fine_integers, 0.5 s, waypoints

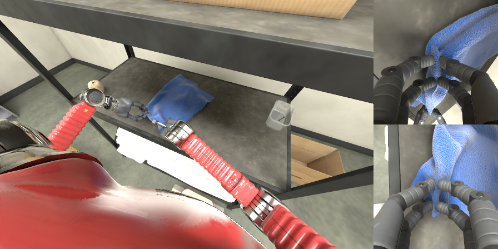R 370 262 904, 42 52 -75, 89 -6 45, 0, tips 19 -6 148, 18 9 145, -18 6 143, -18 -10 147. L 400 428 906, 53 -40 -75, 81 -5 59, 1, tips 17 9 147, 18 -8 145, -18 -6 144, -18 10 147. Head 25 54. Camera 85 30 1436, 53 24 -81, 42 -91 0
37046,26185,90364,-19685,-21201,-10958,0,1928,-568,14791,1842,906,14472,-1842,590,14260,-1843,-951,14741,39963,42820,90573,18667,15553,2061,113,1651,869,14666,1842,-844,14495,-1842,-568,14409,-1842,975,14657,4298,9495

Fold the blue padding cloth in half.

34547,23381,94279,-18952,-20290,-11623,0,1801,2825,12383,1842,-3254,11569,-1842,-2908,11891,-1842,3369,11427,36260,40040,94481,17946,15661,1159,0,1808,-2323,12613,1842,3069,11771,-1842,3174,11658,-1842,-3248,11453,4298,9495
